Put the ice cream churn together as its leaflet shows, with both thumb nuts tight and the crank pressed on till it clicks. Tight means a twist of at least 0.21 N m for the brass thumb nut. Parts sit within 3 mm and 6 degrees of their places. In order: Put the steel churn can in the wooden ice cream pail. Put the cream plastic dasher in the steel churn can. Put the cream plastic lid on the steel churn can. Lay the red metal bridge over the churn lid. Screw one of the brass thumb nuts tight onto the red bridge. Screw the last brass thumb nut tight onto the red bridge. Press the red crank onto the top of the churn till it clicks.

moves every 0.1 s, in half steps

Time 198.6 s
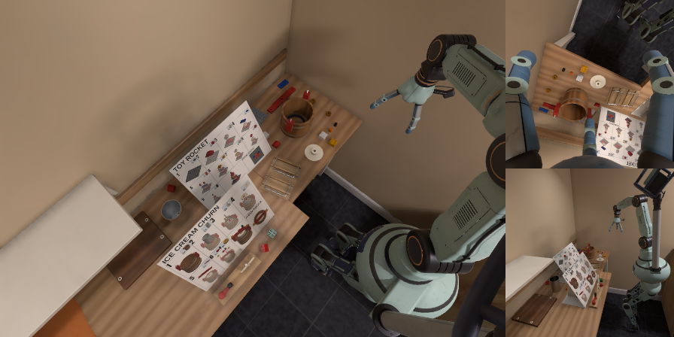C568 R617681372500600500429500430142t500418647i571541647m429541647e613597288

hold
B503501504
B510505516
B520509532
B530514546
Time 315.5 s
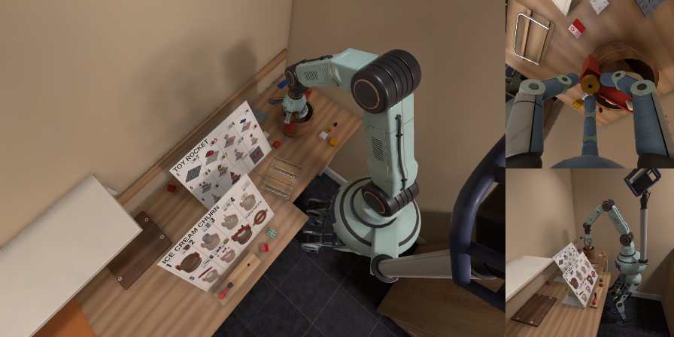C568 R531723396500600501532499595034t500475646i522512647m478513647e564605337

R500500500500386500500
R500500500498388499500
R500500500498388499500
R500500500500386500500
R500500500500386500500
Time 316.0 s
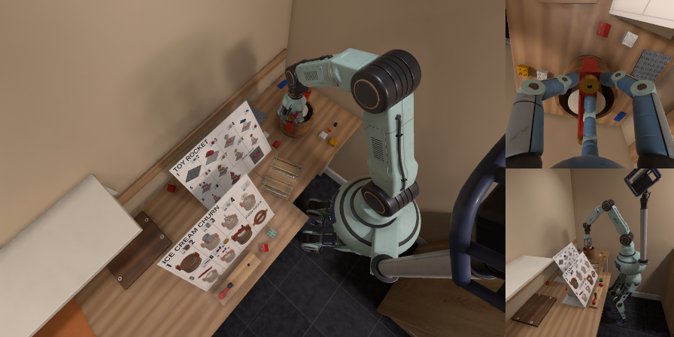C568 R531723396500600501433499574034t500475646i522512647m478513647e564605337

R500500500500388500500
R500500500500388500500
R500500500500388500500
R500500500501386498500
R500500500501388498500
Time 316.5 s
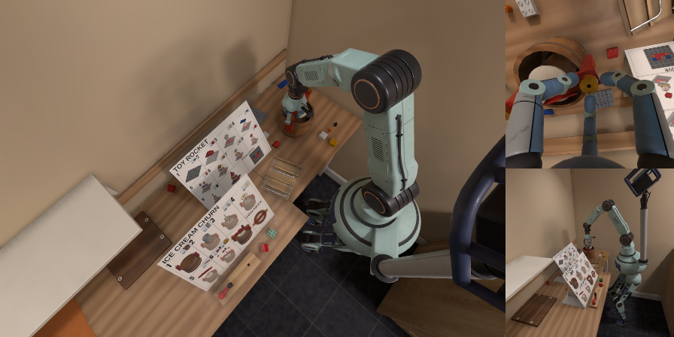C568 R531723397500600501403500478034t500475646i522512647m478513647e564605337

R500500500500388500500
R500500500498386499500
R500500500500388500500
R500500500500386500500
R500500500501388498500
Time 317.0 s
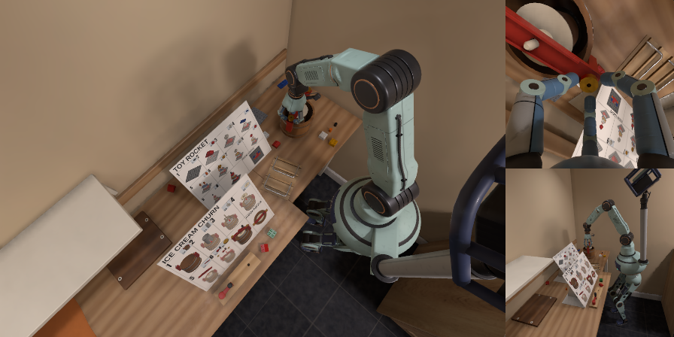C568 R531723397500600500473500404034t500475646i522512647m478513647e564605337

R500502500501392498500
R500506500500422500500
R500510500500452500500t500504501i495498500m505497500
R499508502500480500500
R500504500500494500500t500505500i495497500m505497500
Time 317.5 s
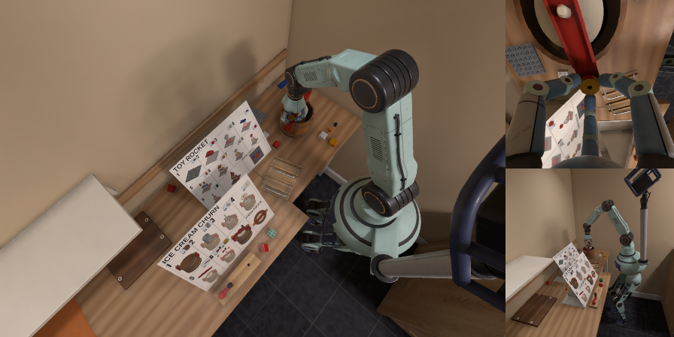C568 R530725397500600500524500403027t500478647i518511647m482511647e563606338

Rt500506500i498499500m505497500
Rt500501500i500500499m505497500
Rt500504498i495497498m504497498
Rt500509496i489493495m510494494
Rt500512495i486491493m513492492
Rt500511495
R500500500500508500500
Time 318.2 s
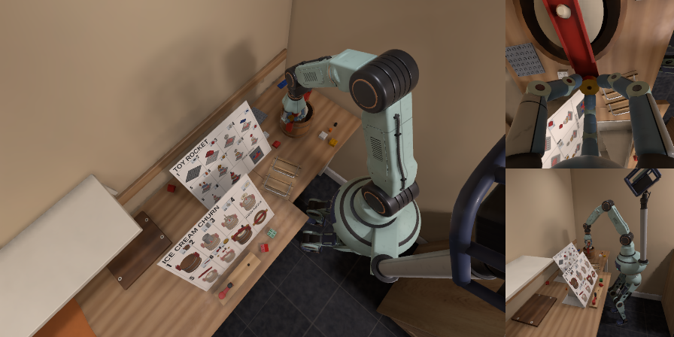C568 R530725397500600500524500403022t500480647i517510646m485509647e563606338

R500500500500550500500
R500500500500594500500i487493494
R500500500500612500500t500511495i486493493
R500500500500618500500t500513494i485492492m514491491
R500500500500618500500t500514493i483491491m516489490
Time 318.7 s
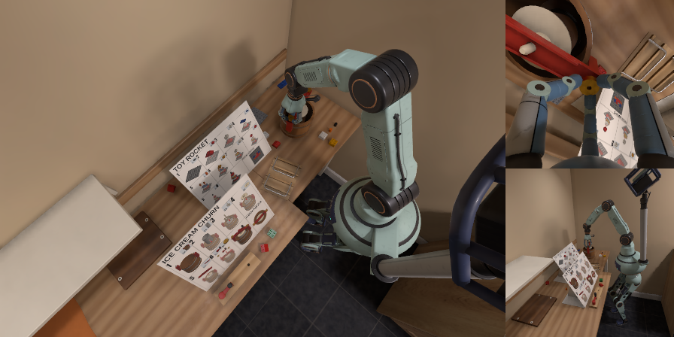C568 R530725397500600500448500415022t500480647i517510646m485510647e563606338

R501500498500620500500i483490491m517489490
R501500498502618501500t500514493
R501500498502618501500
R501500498499618502500
R501500498499618502500
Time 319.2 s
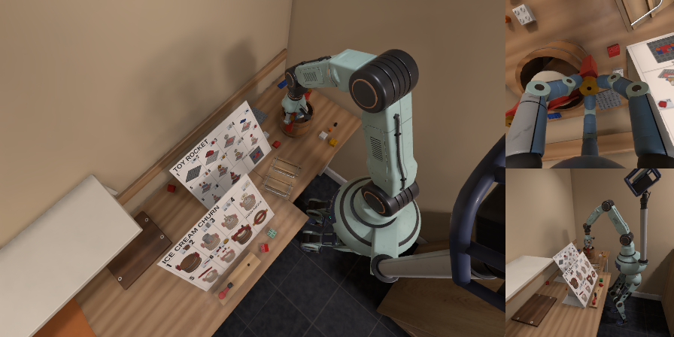C568 R531725397500600501400500509022t500480646i516510646m484510647e563606338

R500500497500620500500
R500500497500618500500
R500500497500618500500
R500500497499620502500
R497500497499616502500
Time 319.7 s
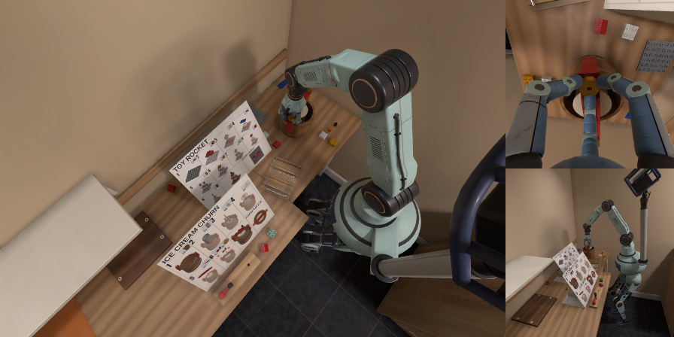C568 R531725397500600501464499593022t500481646i516510646m484510647e563606338

R497500497500620500500
R498500496500618500500
R498500496500618500500
R498500499500620500500
R498500499500620500500
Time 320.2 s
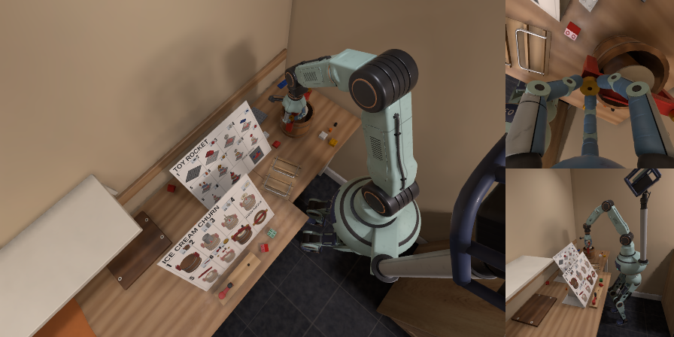C568 R531725397501600500568499573022t500481646i516510646m484510647e563606338

R498500499502618501500m518487489
R498500499502618501500
R498500499500618500500
R498500499499618502500
R498500499502620501500
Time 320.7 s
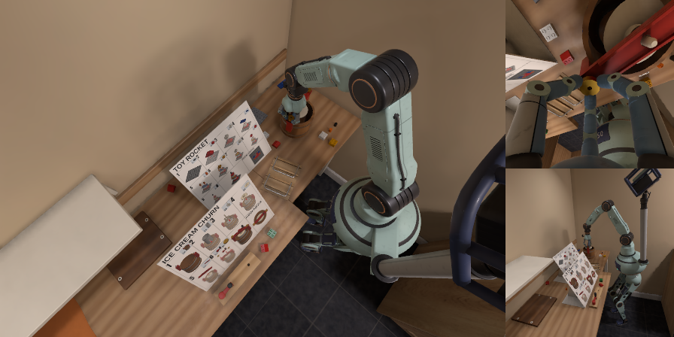C568 R531725396500600500596500472022t500481646i517510646m485510646e563606338

R498500499500610500500
R497500500500570500500
Rt500510496i487493494m513491493
Rt500504499i495497498m504497498
Rt500499500i501500500m499500500
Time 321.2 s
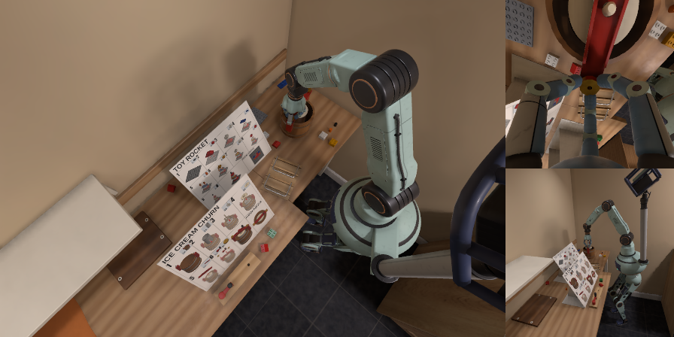C568 R530725396500600500568500427023t500479646i517510647m484510647e563606338

Rt500497500i502501500m497501500
Rt500496500i503502500m496502500
hold
Rt500499500
Ri502501500m497501500
R501500498500498500500
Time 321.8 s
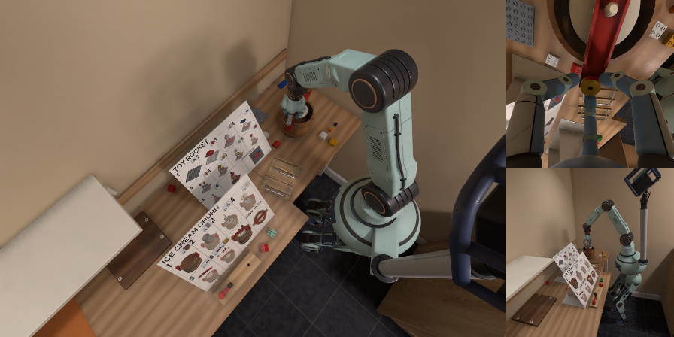C568 R530725397500600500569500427032t500476646i521512647m480512647e563606338

R501494498500488500500t500499500
R502488501500470500500
R502490501500436500500
R500496500500404500500
R500500500500390500500
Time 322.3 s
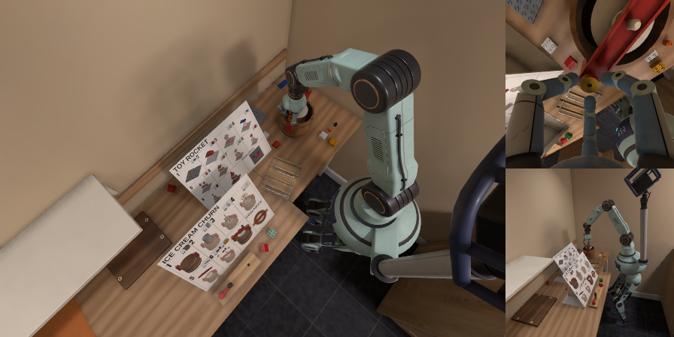C568 R531723396500600500594500465034t500475646i522513647m478513647e564606337

R500500500500386500500
R500500500500386500500
R500498500500386500500
R500500500500388500500
R500500500500388500500
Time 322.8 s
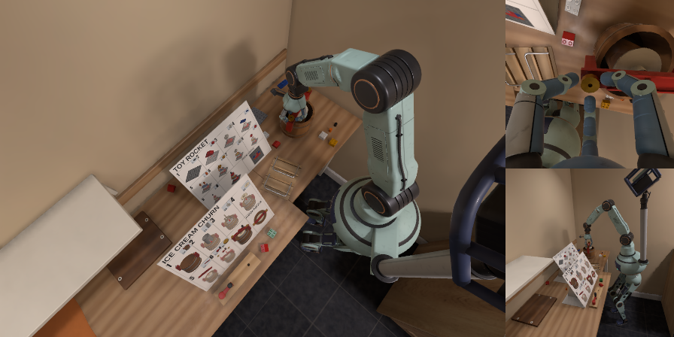C568 R531723396500600501576500565034t500475646i522513647m478513647e564605337

R500500500498386499500
R500500500501386498500
R500502500500386500500
R500500500500388500500
R500500500500388500500
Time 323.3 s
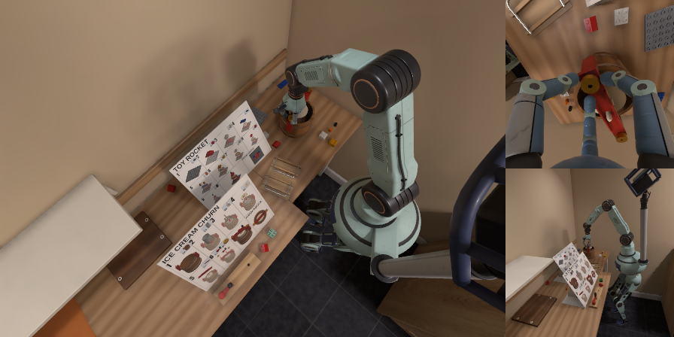C568 R531723397500600501480499598034t500475646i522513647m478513647e564606337

R500500500500386500500
R500500500500386500500
R500500500501388498500
R500500500501388498500
R498500499498386499500
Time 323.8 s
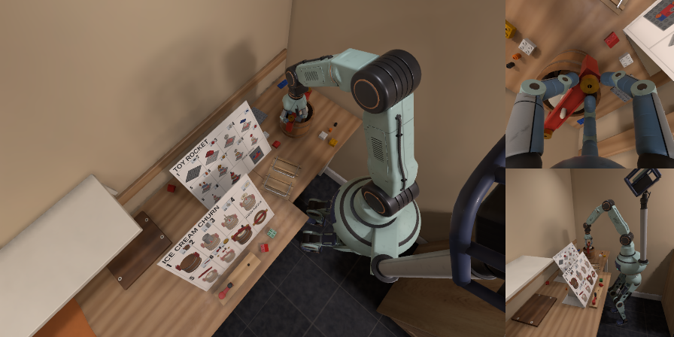C568 R531723397500600501404499529034t500475646i522513647m478513647e564605337

R500500500498388499500
R500500500500388500500
R500500500500386500500
R500500500500386500500
R500500500500386500500
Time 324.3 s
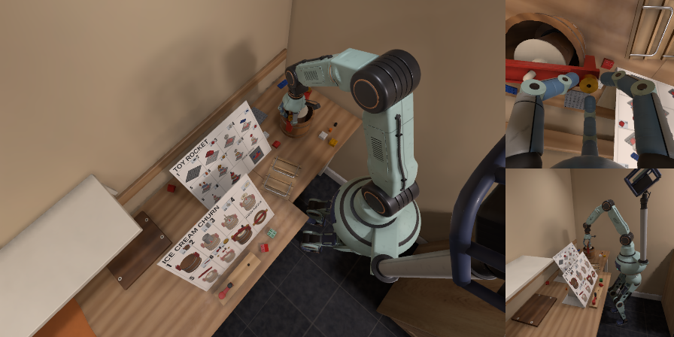C568 R531723397500600500427500431034t500475646i522513647m478513647e564606338

R500500500500386500500
R500500500500386500500
R500502500500394500500
R500508500500420500500
R500512500500454500500t500505500i495497500m505497500
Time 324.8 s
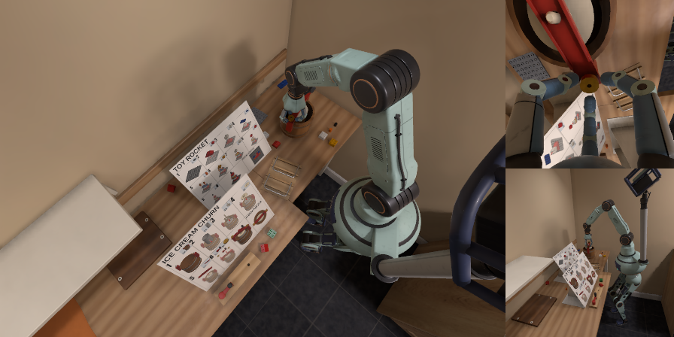C568 R530724397500600499514499401034t500475646i522513647m478513647e563606338

R500508500502478501500
Rt500505500i495497500m505497500
R500500500i495497500m505497500
Rt500499500i499500500m505497500
Rt500504498i494497497m505497497
Rt500510496i488493493m511494493
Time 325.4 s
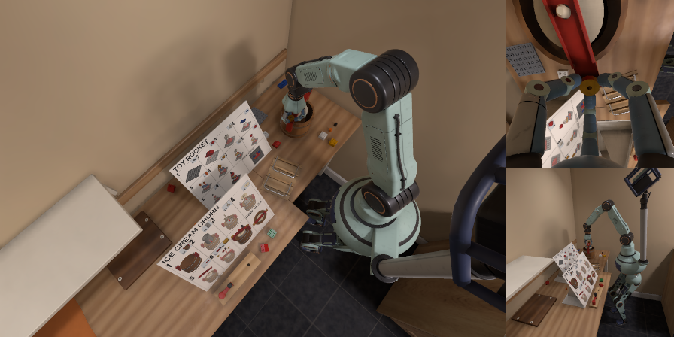C568 R530725397500600500524500403024t500479647i518510647m484510648e563606338

Rt500512495i486492492m512493492
Rt500510496m512493494
R500498500500508500500
R500498500500550500500
R500500500500594500500i487492494
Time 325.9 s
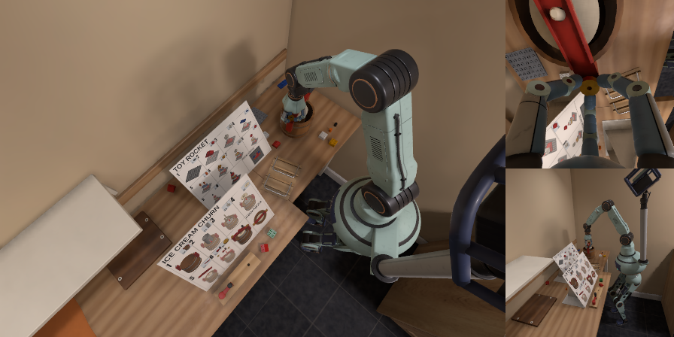C568 R530725397500600500509500400022t500480646i517510646m484510646e563606338

R500500500500614500500t500510495i486492493m512492493
R500500500500616500500t500512495i485491492m514491492
R501500498500618500500t500513494i483490491m516490491
R501498498499616502500t500514494i482489490
R501500498499618502500
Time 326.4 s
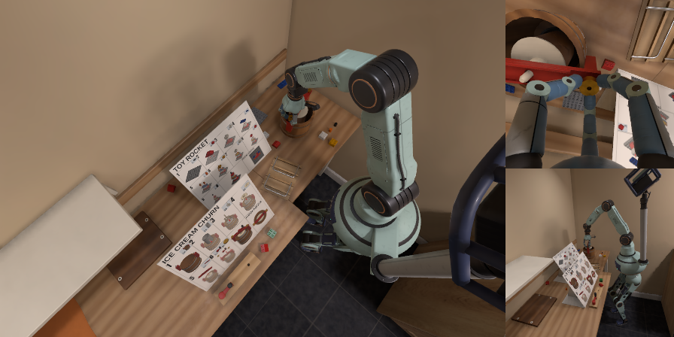C568 R531725397499600501416500446022t500480646i517509646m484509646e563606338

R500500500500620500500m517490490
R501498498500618500500
R500500497499618502500
R500500497499620502500
R500498497500618500500
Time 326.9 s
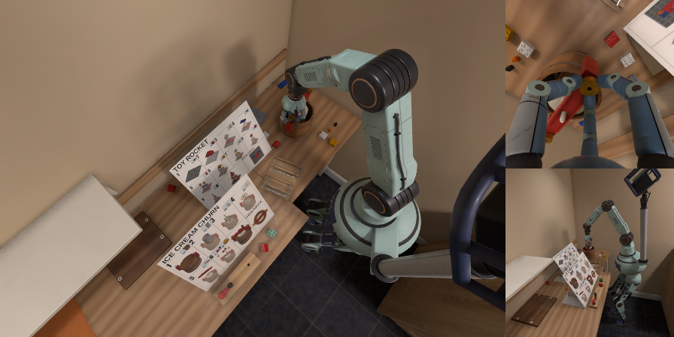C568 R531725397500600501415499552022t500480646i517510646m484509646e563606338

R500498497500616500500
R500498497499618502500
R500500497499620502500
R498500499500620500500
R498500499500618500500
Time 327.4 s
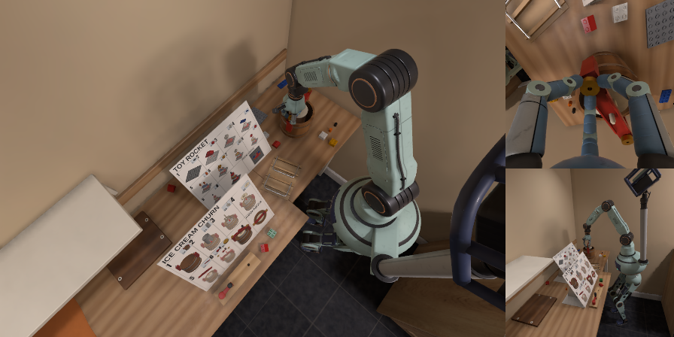C568 R531726397500600500508500600022t500481646i517510647m484510646e563606339

R498500499502618501500
R498500499502618501500
R498500499500618500500
R498500499500618500500
R498500499500620500500
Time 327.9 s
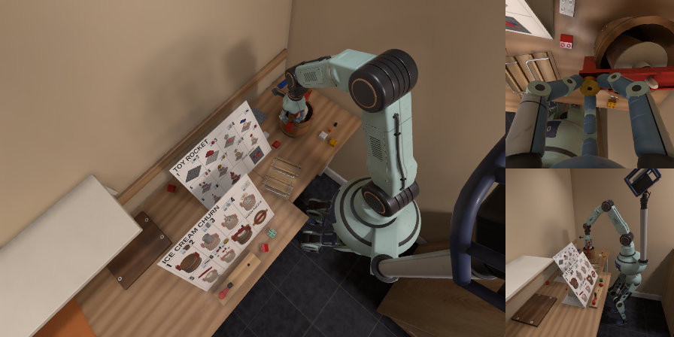C568 R531726396500600500593500537022t500481646i517510647m485510646e563606339

R497498500500618500500
R499498502500620500500
R500498500502618501500
R500498500502610501500
R500500500500568500500
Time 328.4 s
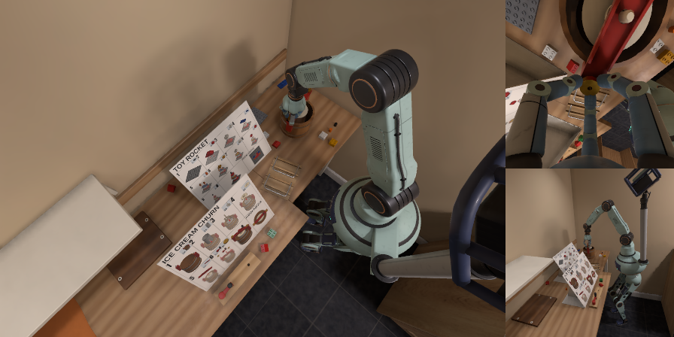C568 R530726396500600500576500435022t500481646i517510647m485510646e563606338

Rt500510496i487491493m512491494
R500498500500504500500t500503499i495497498m504497498
Rt500499500i501501500m499501500
Rt500497500i502502500m497502500
Rt500496500i504502500m496502500
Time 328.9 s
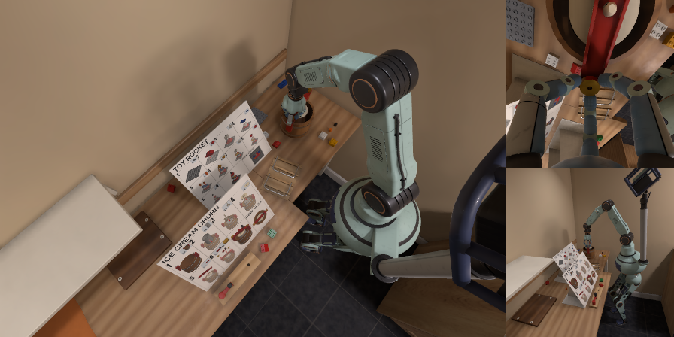C568 R530725397500600500568500427027t500478647i519511647m482511646e563606338

hold
Ri503501500m497501500
hold
R500500500500498500500t500499500m498501500
R500494500500486500500
R500488500500470500500m499500500
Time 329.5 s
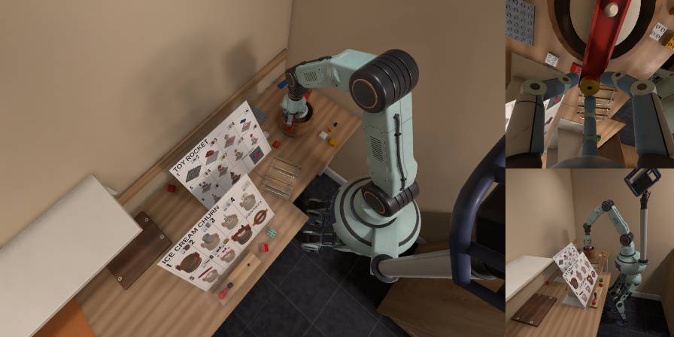C568 R530725397500600500572500430034t500475647i522512647m478513647e563606338

R500490500500436500500
R500496500500404500500
R500500500500390500500
R500502500501388498500
R500502500501388498500
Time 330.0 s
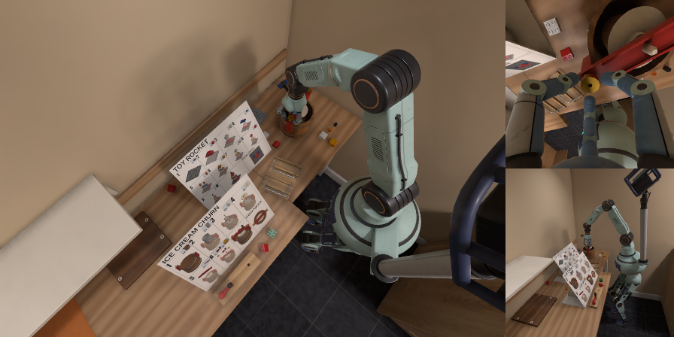C568 R531724396500600501600500507035t500475647i523512647m478513647e564606337

R500500500498386499500
R500500500498386499500
R499500502500388500500
R499500502500388500500
R502500501500386500500
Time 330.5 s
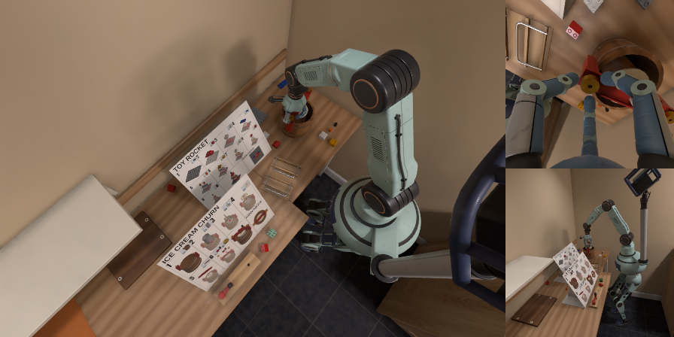C568 R531724397500600501543499590035t500475647i523512647m478513647e563606338

R500502500500386500500
R500500500500388500500
R500500500498386499500
R501500498498388499500
R498502499500388500500
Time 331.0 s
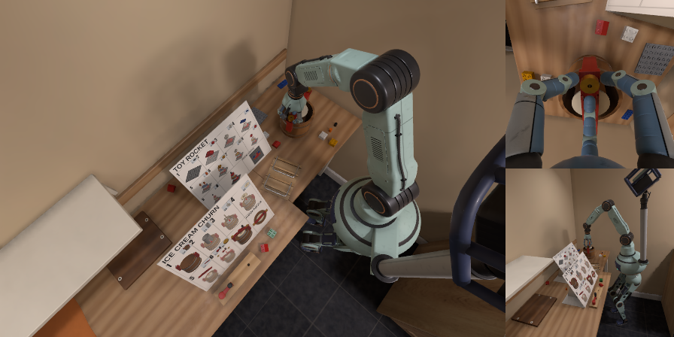C568 R531724397500600500441500581035t500475647i523512647m478513647e563606338

R500500500500388500500
R500500500500388500500
R500500500500388500500
R500500500500386500500
R500500500501386498500
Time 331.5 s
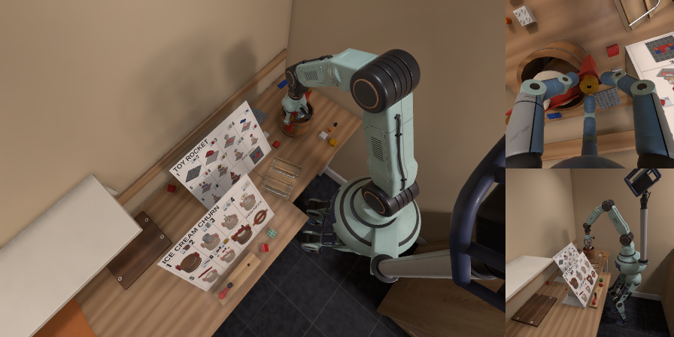C568 R531724397499600500401499488035t500475647i523512647m478513647e563606338

R500500500501386498500
R500500500500388500500
R500500500500386500500
R500500500500388500500
R500500500500386500500
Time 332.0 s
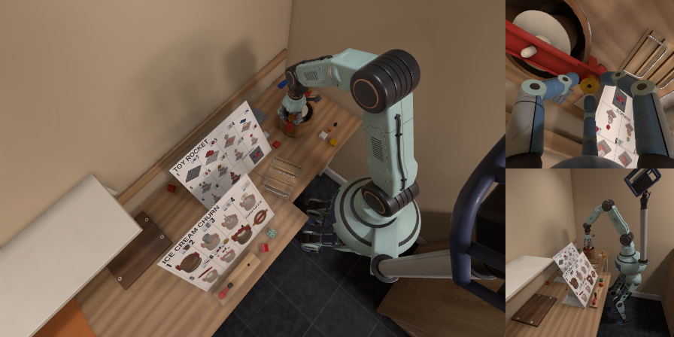C568 R531724397500600500462500407035t500475647i523512647m478513647e563606338

R500500500500392500500
R500506500501420498500
R500512500501454498500t500505500i495497500m504498500
R500510500500480500500
Rt500505500i494497500m504498500
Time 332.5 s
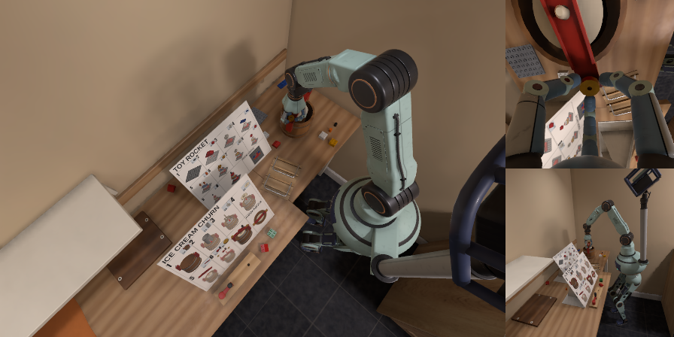C568 R530726397500600500523500403028t500478647i519511647m480511647e563606339

Rt500505500i494497500m504497500
R500500500500500500500t500500499i499500499m504497500
R500500500t500502499i497498498m502499499
Rt500508497i490494495m508496496
Rt500512495i485491492m513493493
hold
R500500500500508500500i486492493
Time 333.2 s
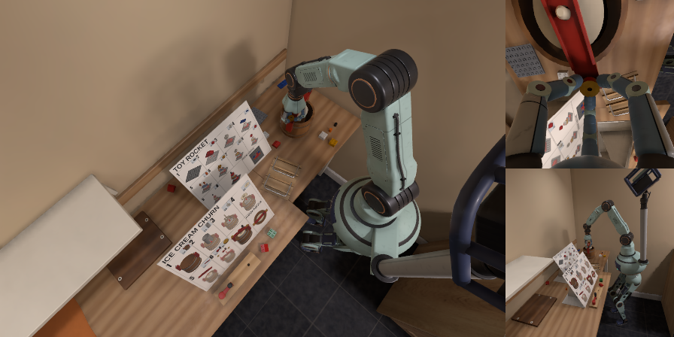C568 R531726397500600500524500403022t500481646i517509647m483510646e563606339

R500498500500550500500
R500498500500594500500
R501498498500612500500t500511495i485492492m512491493
R501498498500618500500t500512495i483491492m514490492
R501498498500618500500t500514494i482490491m516489491
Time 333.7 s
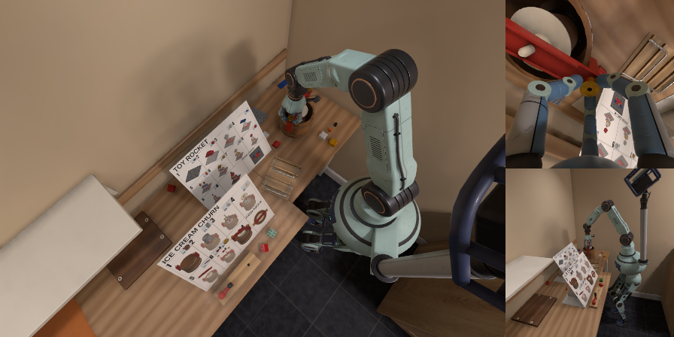C568 R531726397500600500447500415022t500481646i516509647m483510646e563606339

R500500500500618500500i481490490m517489490
R500500500500620500500
R500500500500620500500
R500500500500620500500
R500498500502616501500
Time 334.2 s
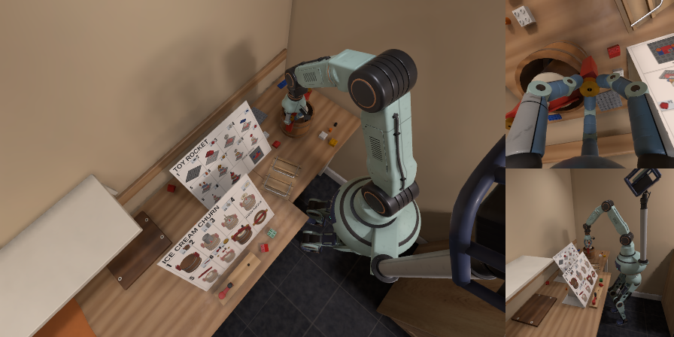C568 R531726397500600500401500510022t500481646i516509647m483510646e563607339

R501500498502618501500
R501500498500620500500
R498500499499618502500
R498500499499618502500
R501500498500618500500
